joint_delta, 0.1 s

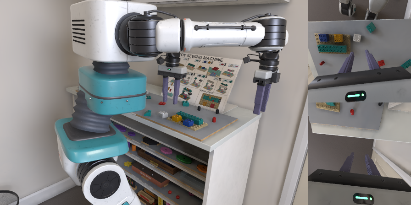R joints 94 31 -102 65 -83 83 -71, 586 -239 103, 0 0 -100, 97 24 0, 44. L joints 95 29 -104 117 -92 77 -69, 366 83 75, 1 -1 -100, -40 92 -1, 46. Torso joints 355. Base. Camera -243 -771 395, 50 81 -30, 86 -51 5

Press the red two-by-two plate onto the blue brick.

R501500500500500501500500 L506583486504503501477500
